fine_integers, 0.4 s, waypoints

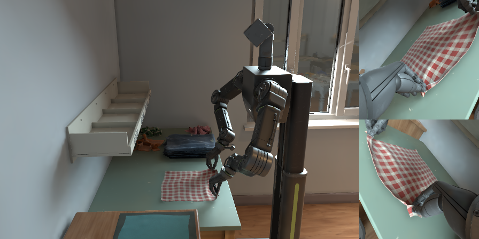R 279 -140 42, -1 0 -100, 94 35 -1, 0, tips 14 32 105, 19 44 106, 4 44 106, -11 38 102, -23 40 92. L 289 120 41, 0 1 -100, -94 34 1, 0, tips 13 -35 106, 19 -40 105, 3 -41 107, -11 -38 102, -23 -39 92. Base. Camera 458 1495 867, 0 -95 -31, -100 1 -2
27930,-14012,4157,-17929,-25740,81,0,1354,3209,10519,1905,4358,10578,365,4414,10626,-1083,3826,10232,-2328,4006,9204,28858,12011,4066,-18029,25699,125,0,1261,-3494,10577,1867,-3975,10475,305,-4114,10659,-1065,-3799,10234,-2302,-3946,9201,0,0,0

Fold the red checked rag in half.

28457,-14045,5470,-18256,-25438,209,13,1391,4955,9844,1716,3382,10172,329,3900,10337,-1079,3838,10224,-2318,4002,9204,29381,11976,5508,-18419,25541,160,28,1451,-5375,9915,1656,-3172,10153,395,-3455,10328,-1063,-3864,10231,-2293,-3942,9201,2,-5,0
